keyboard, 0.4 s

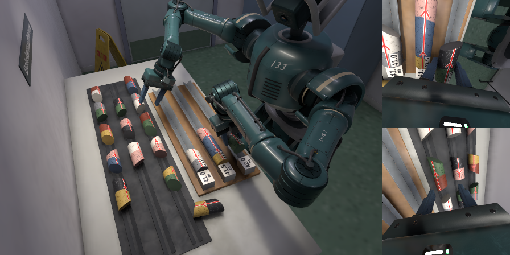R -164 621 784, -44 88 -19, -80 -48 -35, 56. L 133 631 596, 21 97 11, 90 -23 37, 41. Base. Camera 732, -1 70 72, 100 1 0

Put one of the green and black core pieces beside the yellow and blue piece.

L> d12 f8 w13 x10
